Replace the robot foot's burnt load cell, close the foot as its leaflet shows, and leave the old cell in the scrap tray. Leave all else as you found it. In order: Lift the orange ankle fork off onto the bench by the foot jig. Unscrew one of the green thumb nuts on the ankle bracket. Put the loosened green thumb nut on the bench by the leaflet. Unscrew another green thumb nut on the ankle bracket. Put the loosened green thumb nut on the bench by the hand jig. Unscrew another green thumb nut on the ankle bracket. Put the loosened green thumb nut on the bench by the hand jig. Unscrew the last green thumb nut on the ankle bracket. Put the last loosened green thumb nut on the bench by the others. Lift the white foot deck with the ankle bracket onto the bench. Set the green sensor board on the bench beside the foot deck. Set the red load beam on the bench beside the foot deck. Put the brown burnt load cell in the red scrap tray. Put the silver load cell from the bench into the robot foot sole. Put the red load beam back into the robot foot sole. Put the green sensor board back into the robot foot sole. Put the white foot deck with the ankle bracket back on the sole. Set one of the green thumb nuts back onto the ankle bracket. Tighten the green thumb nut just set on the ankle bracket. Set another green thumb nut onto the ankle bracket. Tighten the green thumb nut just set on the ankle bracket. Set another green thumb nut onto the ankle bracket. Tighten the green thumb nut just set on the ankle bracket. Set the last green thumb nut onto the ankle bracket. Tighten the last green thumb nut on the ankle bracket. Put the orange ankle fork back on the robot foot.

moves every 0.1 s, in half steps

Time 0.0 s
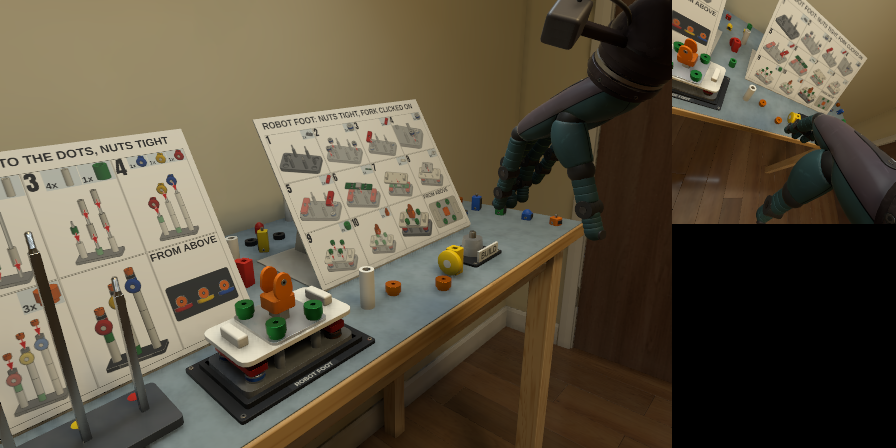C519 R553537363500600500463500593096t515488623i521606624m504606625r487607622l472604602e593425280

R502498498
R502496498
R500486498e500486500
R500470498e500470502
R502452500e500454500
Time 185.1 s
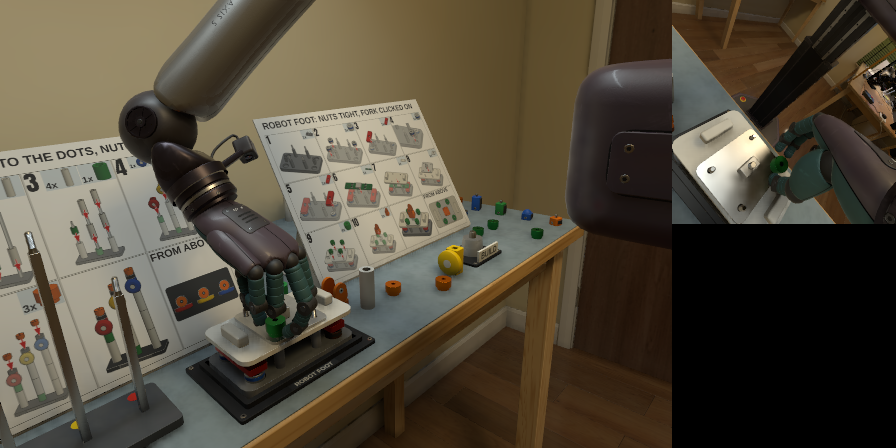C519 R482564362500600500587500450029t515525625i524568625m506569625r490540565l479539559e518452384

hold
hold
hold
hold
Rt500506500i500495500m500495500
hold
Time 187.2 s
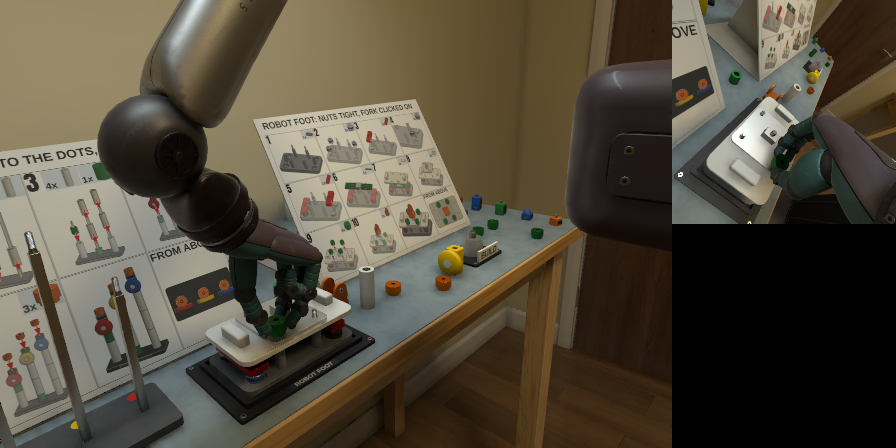C519 R481564362499600500555501583014t516533624i524561624m506562624r490542557l478541551e510444372

R506496502502352500500t501522491r499501499
R506498504502352500500i498492497
R504498506502352500500m500492496
R504498504502352500500
R504496504502352500500t501526490i499492497m500492497e558466539
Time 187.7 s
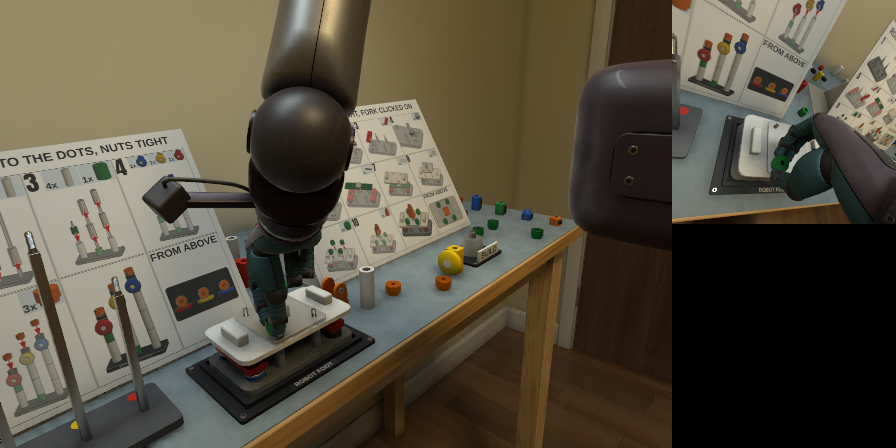C519 R481564362499600500457500590014t516531624i523560624m506561624r489543556l478542551e514434370

R504498504502352500500t502528489i499491497m500491497
R502498502500352500500t502529487i499490496m500491496
R502498502500352502500t502529488e611500593
R502498502500352502500t501527489i499492497
R502500500500352502500
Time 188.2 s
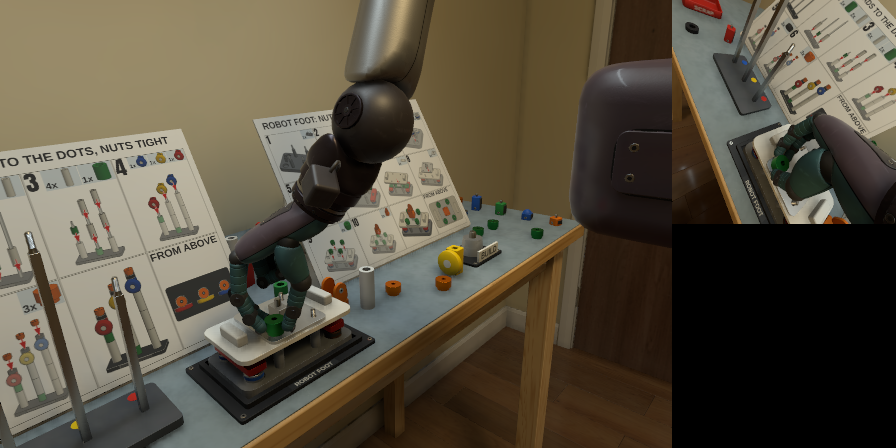C519 R481564362500600498401500511014t514531624i523559624m507561624r489543556l478542551e532431384

R502500502502354502500
R502500504504356502500t503525490i499494498m499492497e679646628
R500498508504360504500e653678606
R500496508502360504500t505526491e601678573
R498496508500358504500t505526490e530652538
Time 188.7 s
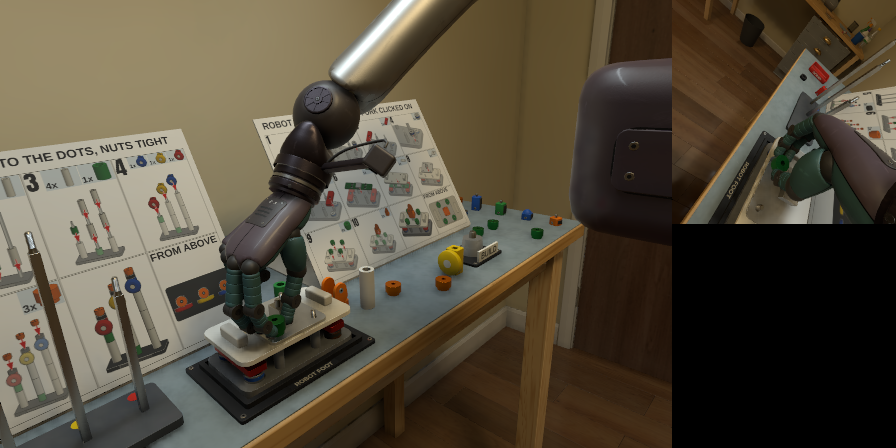C519 R481564362501600501437501423014t515532624i524560624m506561624r489543556l478542551e561455405

R498498504498356502500e466616512
R498498500498354502500t501524490i498492497
R500498498498356500500
R502498498498368500500i498489497m500491496
R502498498498392498500t499525490i498488496m500490495e410518471
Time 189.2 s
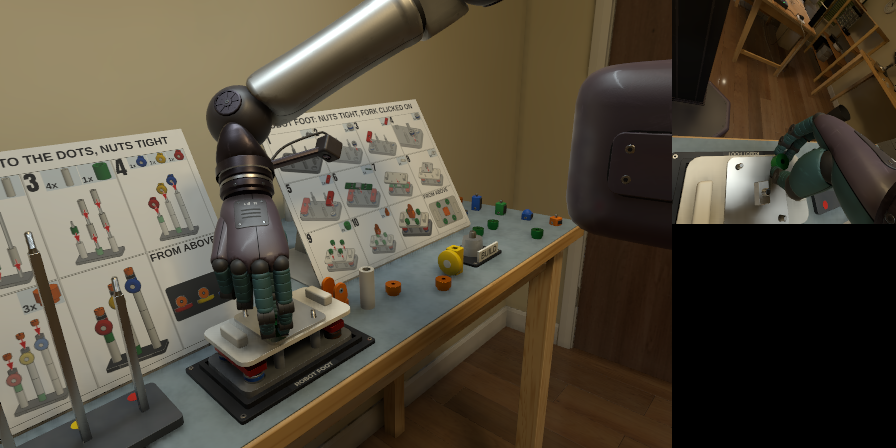C519 R481564362499600500528501404014t517533623i523562625m506562625r489543556l478542551e549471405

R504498498500430498500
R504498498
hold
R504498498500494500500
hold
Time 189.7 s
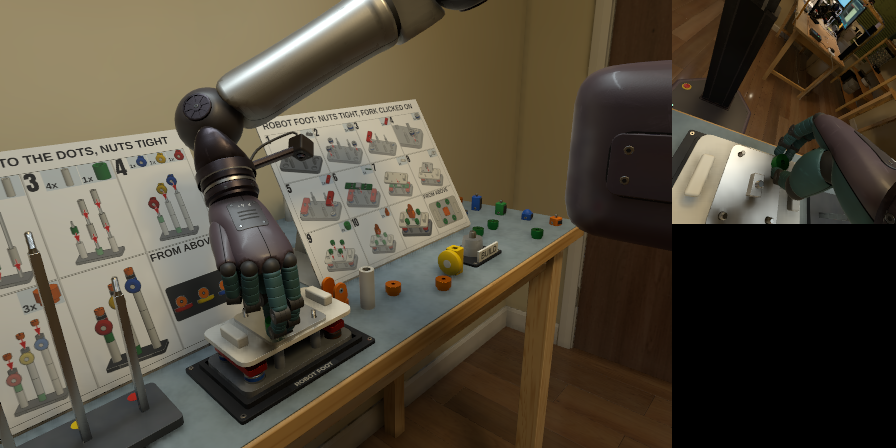C519 R481564362499600500549500413014t516533623i523561624m506562624r489543556l478542551e541472402

Rt500524490i499490497m500490496
Rt500522491i499491497m500491496
R502498498500502500500t500510497i499496499m500496499
R502496498500508500500t501500500i499501500m499500500
R502492498500526500500t501497500i500503500m500502500
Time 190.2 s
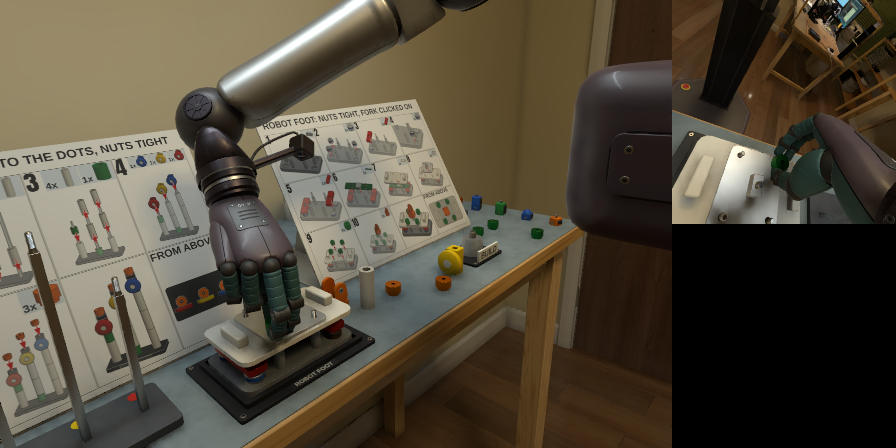C519 R481564362500600500547500412017t515531624i523562625m506563625r489543556l478542551e541472403

R502488500500552500500t501496500i500505500m500504500
R502488500500586500500m500504500e576488525
R502490500500618500500t500498500i500502500m500502500e606478529
R502494500500640500500t499497500i500501500m500501500r500500503l501498502
R502496500498652502500i500501500m500501500r500499504l501497503
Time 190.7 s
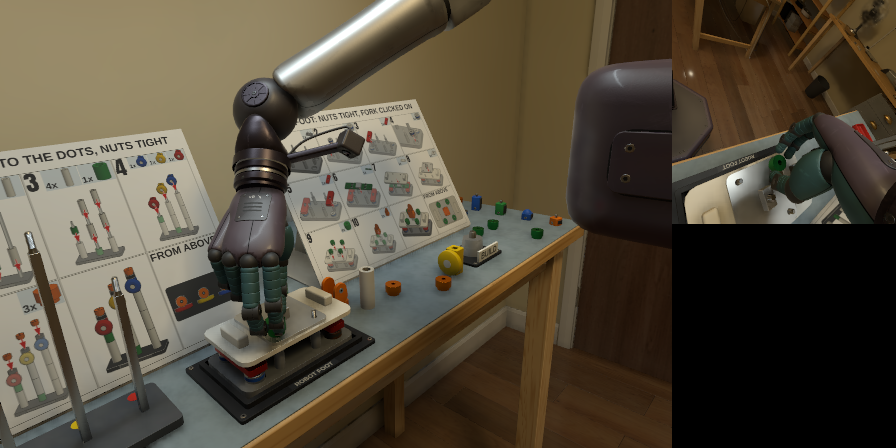C519 R481563362500600501480501402025t516527624i523566625m506567625r490542557l478541552e556469407

R502496500498652502500i500502501r500498507l501498504
R502498498498646502500r500499504
R504498496498642502500t500499501r500501504l500501504
R502496496498638502500m500501500r500500502
R500494500500638504500r500500502l500500503e329346366
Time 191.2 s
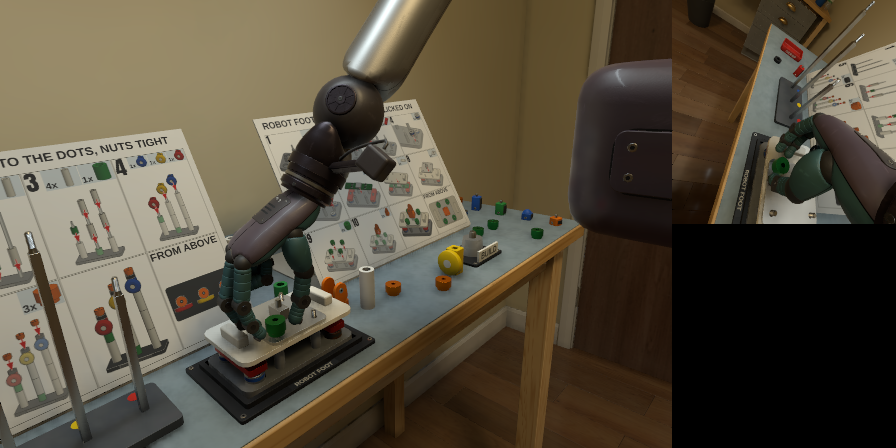C519 R482563360502600498407501464028t515525625i523568626m506568625r490541564l478540558e553442399

R498490508502640504500
R502492514506644502500r500499501
R506494516506642500500r500499501l501500501
R508496512506640498500
R508498508506638498500r500500501e399496391
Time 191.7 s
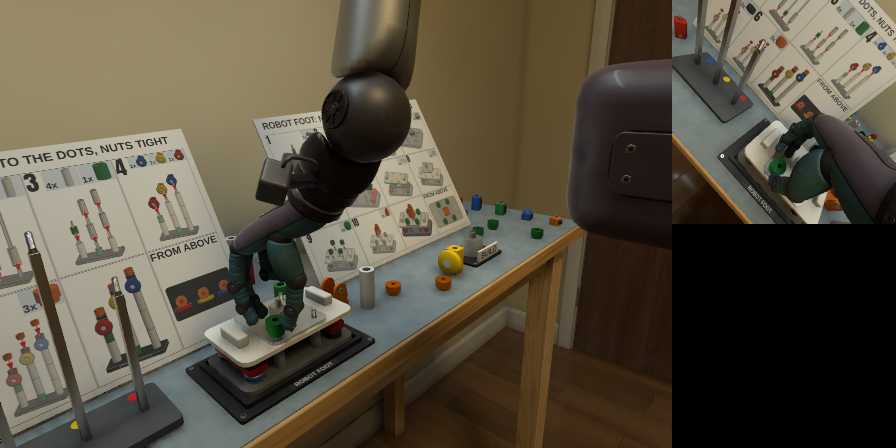C519 R481562362499600497418501557029t515525625i523568626m506569625r490540565l479539559e523427374

R506500504504638496500e417508407
R506504500504634496500
R508508496502624496500
R506510494500604498500
R508508494500568498500m500501501
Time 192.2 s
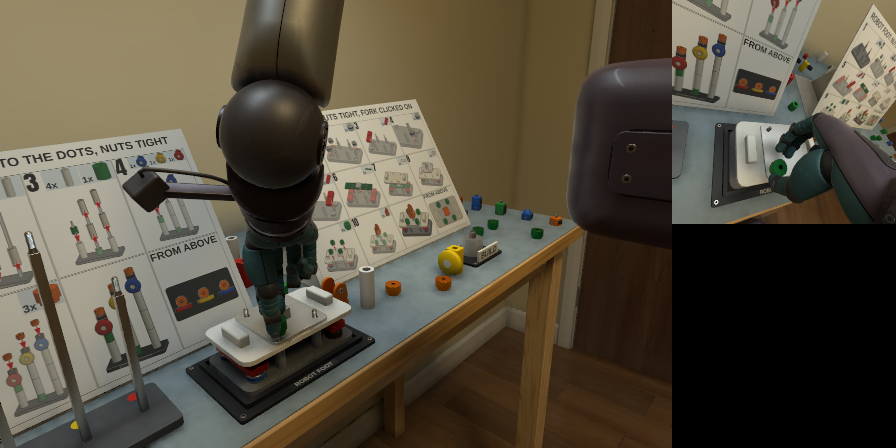C519 R481563363499600500489499599028t515525625i523568626m506568624r490540566l479539559e510430360

hold
hold
hold
hold
R502500500t500505500i501496500m500496500
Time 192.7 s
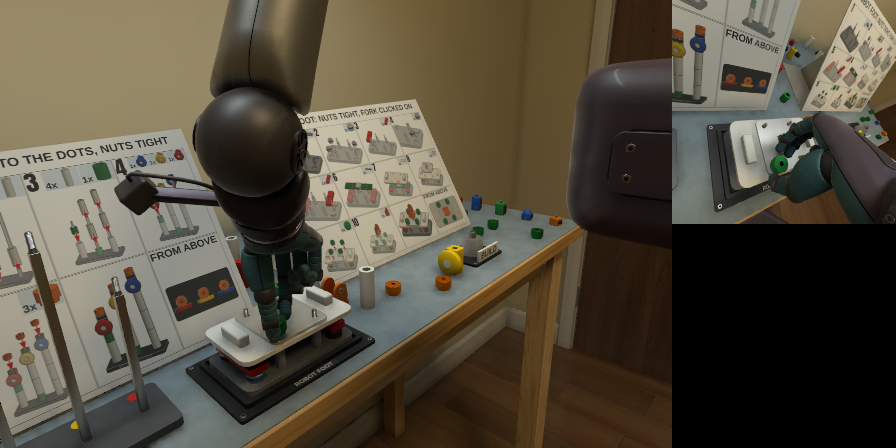C519 R481564362500600500498500600029t515525625i523568626m506569625r490540566l479539559e509431360

Rt500507500i501495500m500495500
Ri500494500m500495500
Rt500502499i500499499m500499499
Rt501511496i499496498m500496498r500500499l500500499
Rt502521492i499492497m500492496r500500497l500500497
Rt503529488i498487496m499488495
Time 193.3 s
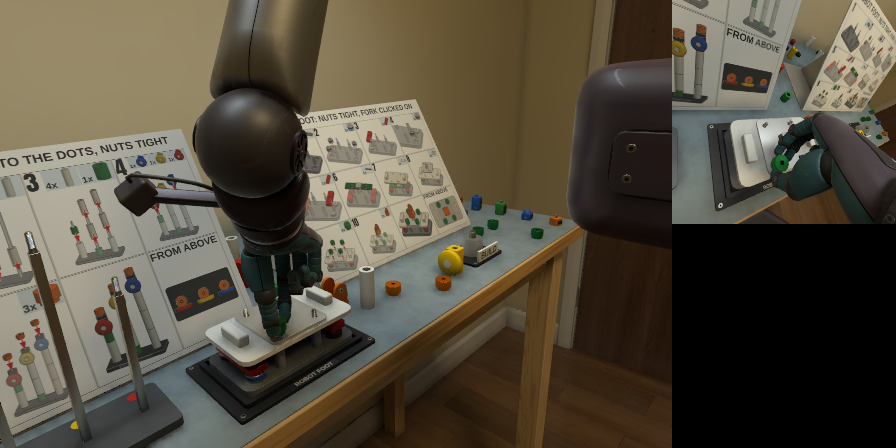C519 R481564362500600500498500600016t515531624i524562624m506562624r490540565l479539558e509432360

Rt504532486i498485495m499487494r500500497
Rr500500497l501501498
R504496502500484500500t504532486i497485494l501501498
R506496504500462500500t504531486i497486495r500500497l501501498
R506496506502428500500t503529487i497487495m500489495r500501497l500500498e520484512
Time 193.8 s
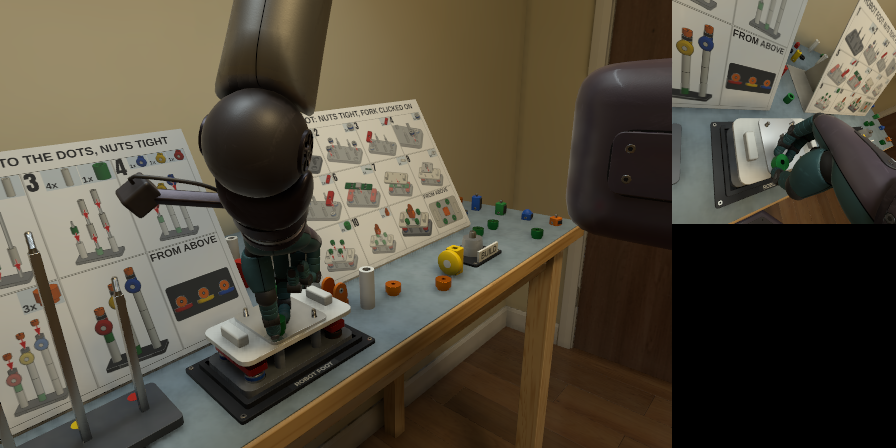C519 R481564362500600500491500600013t516533624i524561624m505560624r490540561l479540555e509431360

R506496506502398500500t502526489i498488496m500490496l500500498
R504498506502378500500t500524491i498489496m500492497r500501497l500500498
R504498506500370500500t500523491m501494497l500501498
R504498504500366500500t499521492i498491497m501495498r500501498e575494587
R502498504500364502500t498520493m501496498l500501499
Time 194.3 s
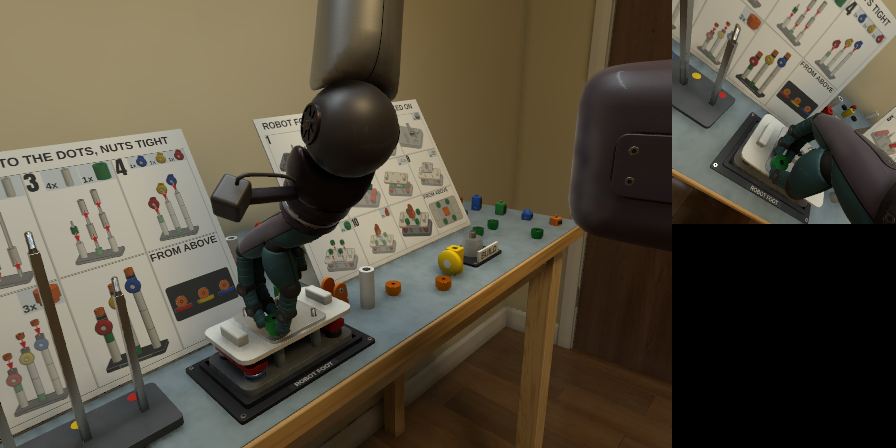C519 R481564362500600499423501564013t517532624i524561624m506560624r490542557l478541552e518428368

R502498502500364502500t498518494i499493498r500501499
R502500500500364502500r499501499
R502500500500364502500m500496499
R502500502502368502500
R502500506502372502500t501521493m500495498e704670648
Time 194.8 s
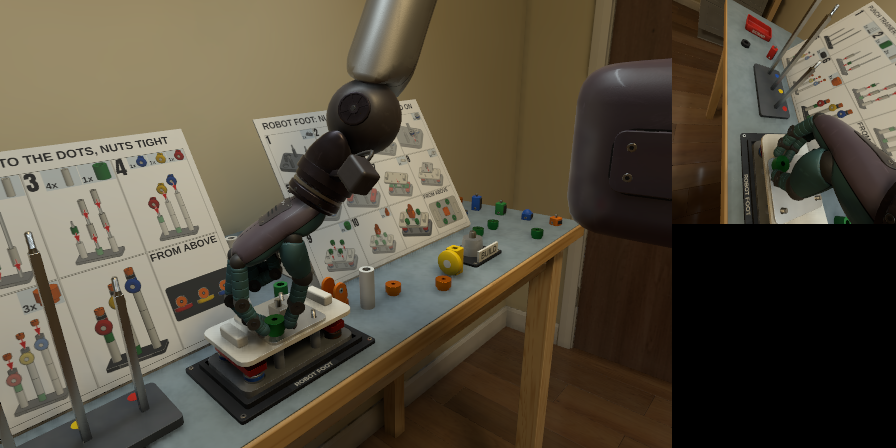C519 R481564361501600498403501475014t513531624i524559624m506561624r489543556l478542551e544435393

R500498510504372504500e675698616
R498496508502368506500t503519494e607696573
R498496506498364504500t503521493i498494498m500494498e532662536
R498498504498360502500i498492497m500493497
R498498500498358502500
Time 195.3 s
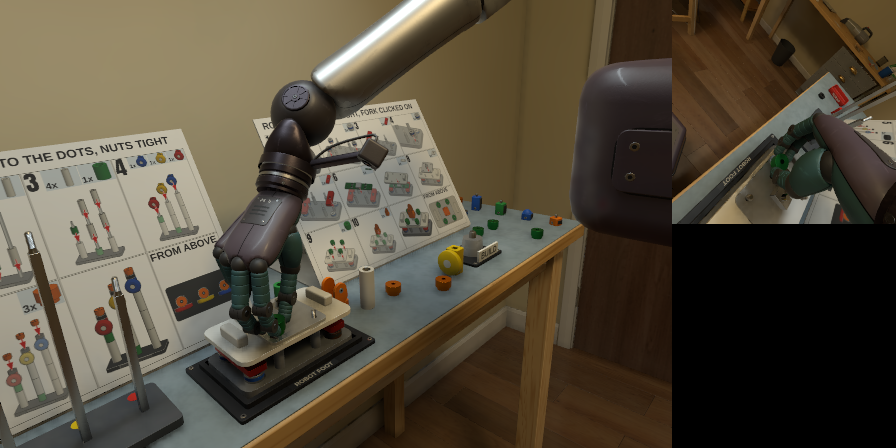C519 R481564362500600501461501408013t517533624i524562625m506561624r489543556l478542551e562468408

R500498498498360500500t498518493i498490496e398556481
R502498498498370500500
R504498498498388498500
R504496498498422498500t500520492i498489496m500491496
R502494498t501523491i498488496m500490496
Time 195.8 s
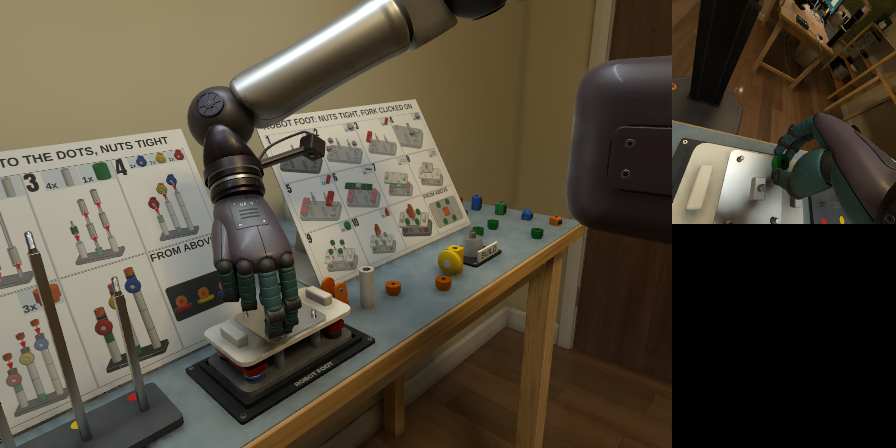C519 R481564362499600500542500409014t515533624i524561624m506562624r489543556l478542551e544475404

R502492498500482500500t501520492i498490497m500491496
R504490498t501516494i498492497m500493497
hold
Rt501515495i498492497
Rt501517494i498491497m500492497
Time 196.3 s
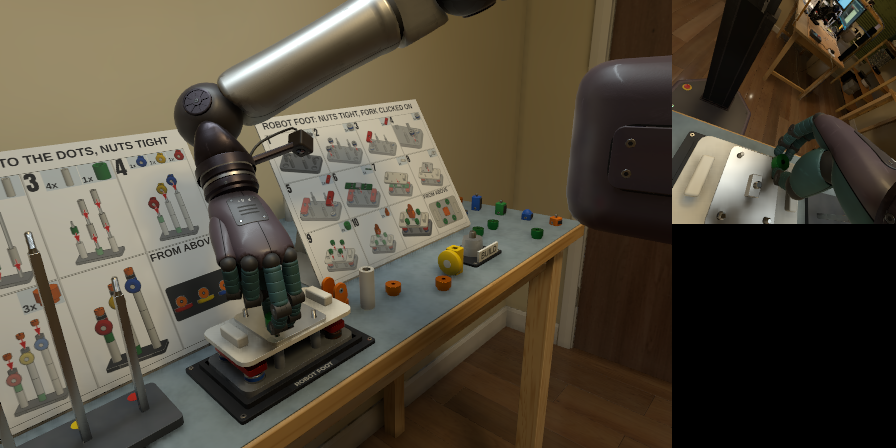C519 R482563362499600500549500413014t515533624i524561624m506562624r489543556l478542551e543474403

Rt501519493
Ri498490497m500491496
hold
R502488500500506500500
R504472502500518500500
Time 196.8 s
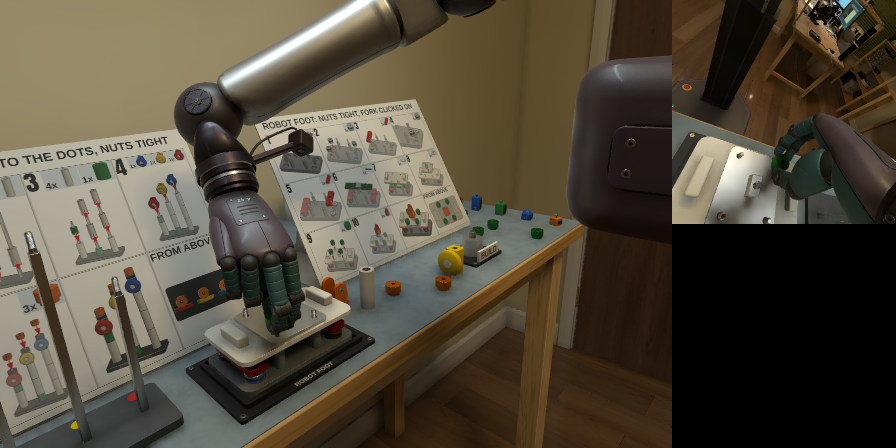C519 R482563362500600500548500412014t515533623i524561625m506562624r489543556l478542551e543474403

R516460512500540500500
R534456528500564500500t501518494m500492497e596470527
R561460553500584500500e646466532
R589468577500596500500e688464526
R611474595500600500500
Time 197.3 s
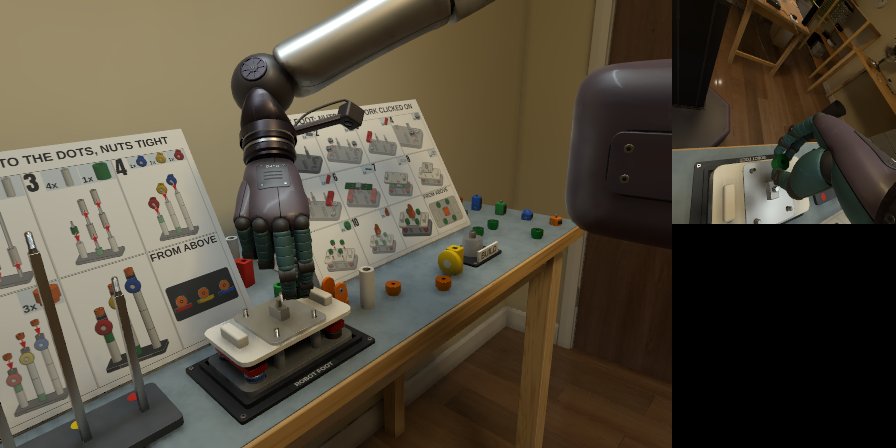C519 R489555369500600500507500400014t515533624i524561625m506562624r489543556l478542551e563468408

R625482605500596500500t502517494i498491497
R629488607498590500500
R629494609498584500500t502521492i498489496m499490496
R629496611500580500500t502523491i498488495m499489495e673476444
R629498611500578500500t502525490i498487495m500488495e657482436
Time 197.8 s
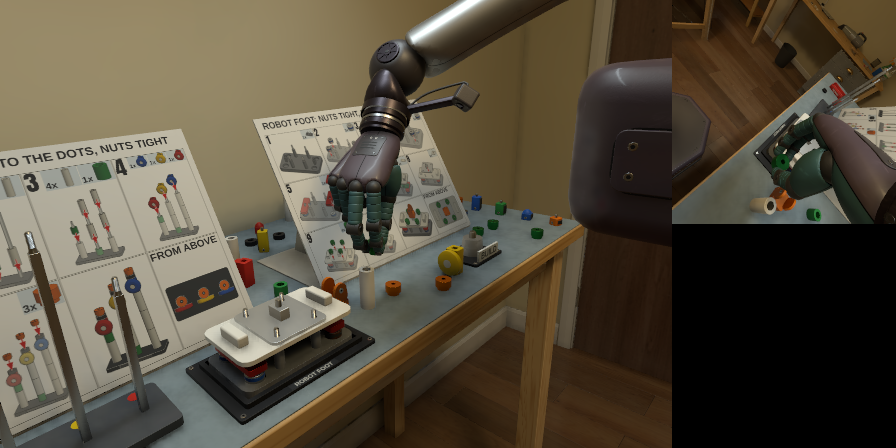C519 R515553391500600500446500416013t515533624i524561625m505562624r489543556l478542551e603460402

R631500609500576500500e641486430
R631500609500574500500i498487495e623488427
R629502609502574500500e607492427
R629504609502574498500t501518494i498491497m499492497l500500499
R629506611500574500500t501515495i498492498m499493497
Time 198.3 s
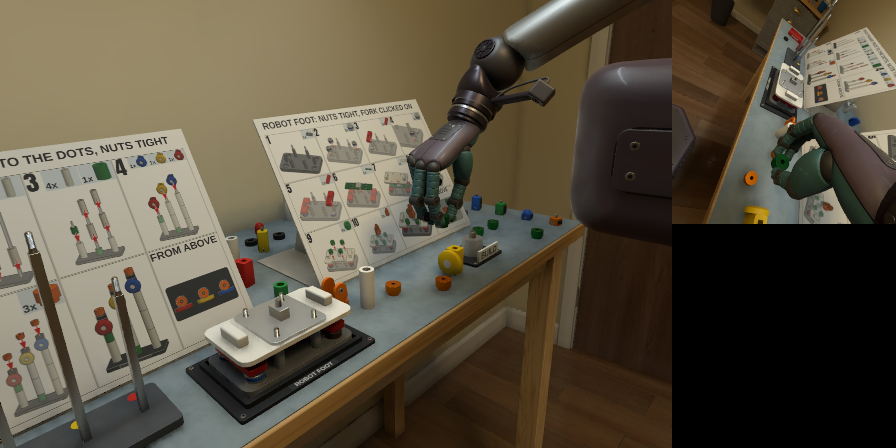C519 R541553414500600500411500454013t515533624i524561624m506562624r489543556l478542551e628458388

R629508609500576500500t501514495i498493498
R629512609500580500500
R629516609502582498500t501513496m500494497
R627524609502588498500t501514496i498492497m500493497e538504458
R625534607502596498500t501518494i498490496m500491496
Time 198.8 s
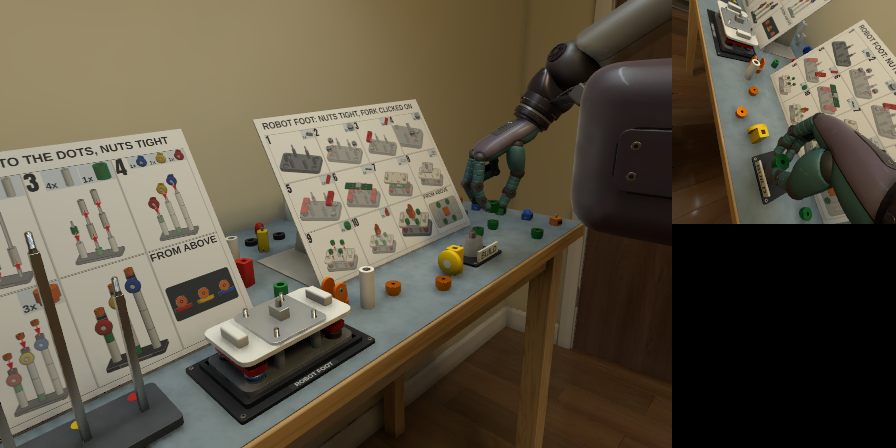C519 R567556436500600500400500509014t515533624i524561625m506562624r489543556l478542550e639458377

R611552595500598500500t502522492i498488496m500490496
R589570575502596500500t503525490i498487495m500489495
R561584551502584500500
R534592528502566498500t502524490
R516586514502544498500t502523491
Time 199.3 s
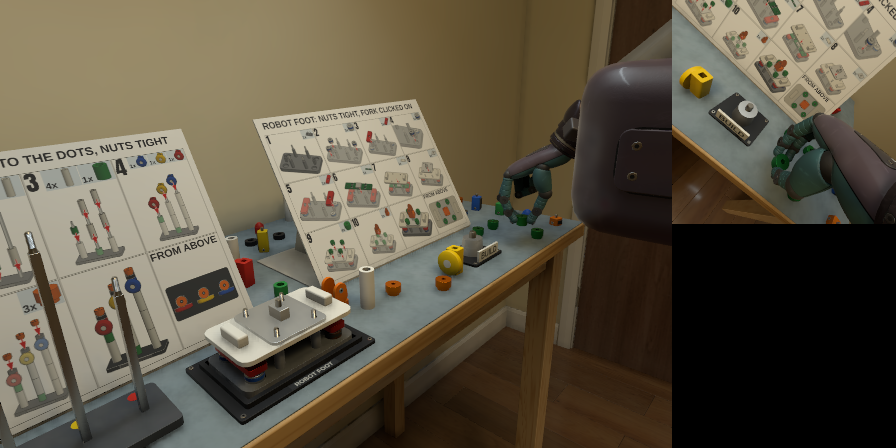C519 R584570451500600499424500565013t515534624i524561625m506562624r489543556l478542550e639460377

R504570504502524498500
R500548500t502521492i497488496m500490496
Rt501518494i497490497m500492497
R498510496t501512496i498493498m501494498
hold
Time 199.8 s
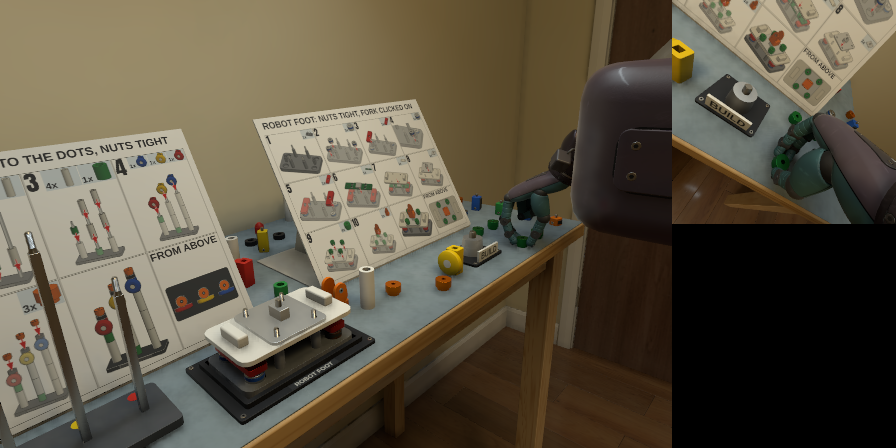C519 R585579452500600500432500573014t515533624i524561625m506562624r489543556l478542550e637465380

R498502496500500500500t501514496
Rt501516495i498491497m500493497
Rt501514496i498492498m500494498
R498500496t500505498i499497499m500498499
Rt500499500i500501500m500501500
R498498496t500497500i500503500m500503500
R498496496t500495500i500505500m500505500
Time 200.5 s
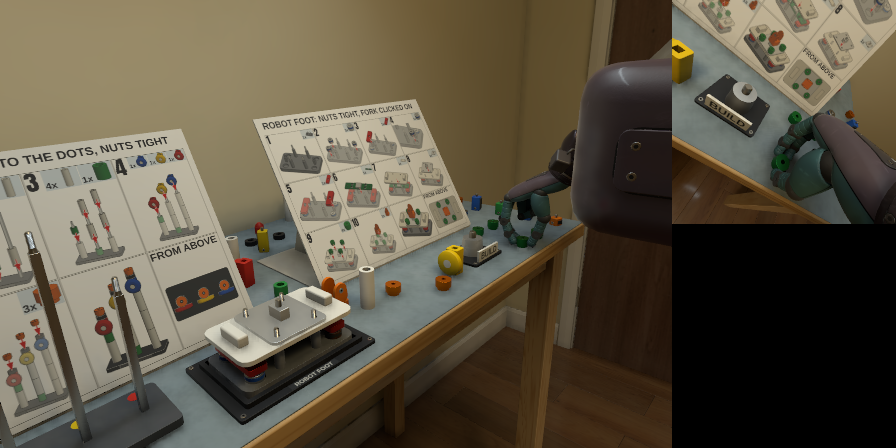C519 R585579452500600500432500573017t515531624i524563625m506564624r489543556l478542550e637465380

R498484496t500482500i500518500m500518500r500499504l501499504
R498466498t500471500i500529500m500530500l500499503
R498442498t500464500i500535500m500536501r501498507l501498506
R494426494t500472498m500527500r500500504l500499502
R478416482t500484498m500514500r500500504l501498503
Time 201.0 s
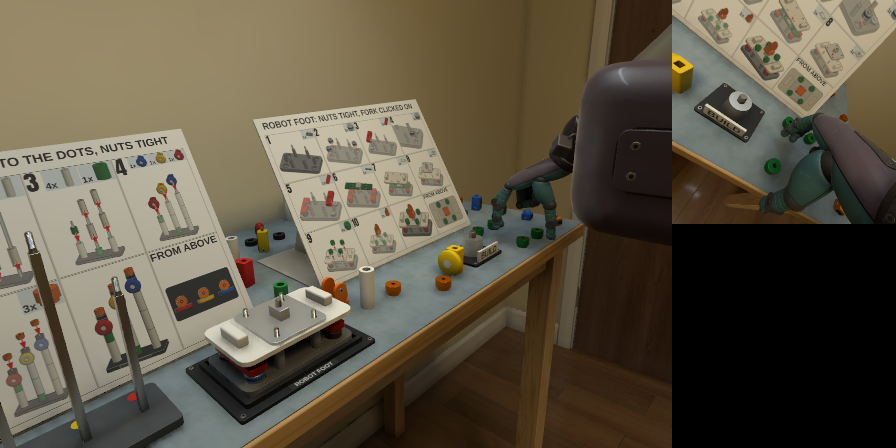C519 R585572451500600500432500573093t515494624i524601626m506602626r490541562l478540556e637458379

R454416463i500505499r500500502l501499503
R421428437502500502500r500500502l501500504
R393444415r500500502l501500502
R373462397l500500501
R363472390r500499501
